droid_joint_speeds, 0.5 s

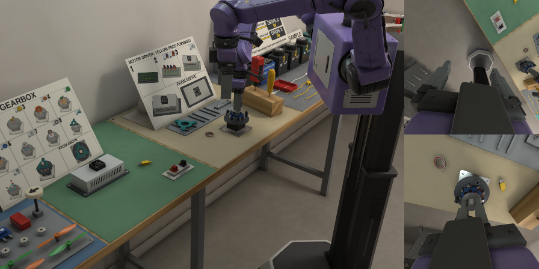R joints 137 27 21 129 -60 -42 90, 379 -195 108, 0 0 -100, -24 -97 0, 19. L joints 164 26 19 101 -5 -87 48, 481 251 373, 0 0 -100, 0 -100 0, 94. Torso joints 843. Base. Camera 607 1484 895, -5 -88 -48, -100 4 2

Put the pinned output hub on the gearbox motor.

[-0.01, 0.00, -0.01, 0.00, -0.02, 0.01, 0.00, 1.00, 0.00, 0.00, 0.00, 0.00, 0.00, 0.00, 0.00, 0.00, 0.001, 0.000, 0.000, 0.000]
